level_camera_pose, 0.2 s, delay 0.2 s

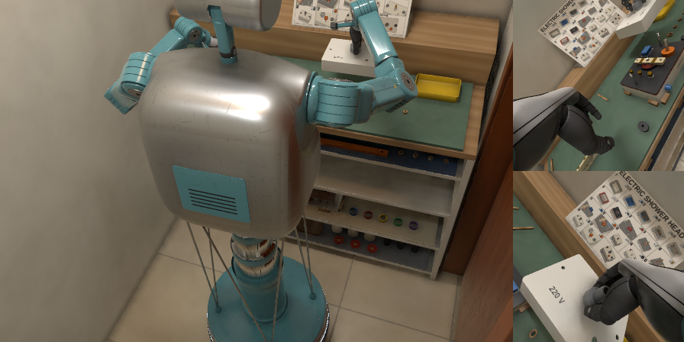R 229 979 1392, 0 100 -1, 15 1 99, 29, tips 15 23 124, 20 68 126, 4 66 125. L -219 1017 1401, 0 100 0, -63 0 -78, 25, tips 15 -19 124, 15 -74 125, 6 -44 74. Base. Camera 1984, -8 74 66, 99 10 0
R557745598500600499515501599029t500500500i500500500m500500500 L445754600500600500437500422025t500500500i500500500m500500500 B500500500

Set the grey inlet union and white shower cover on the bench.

R571749600501600500515500599014t503533488i500477492m501489496
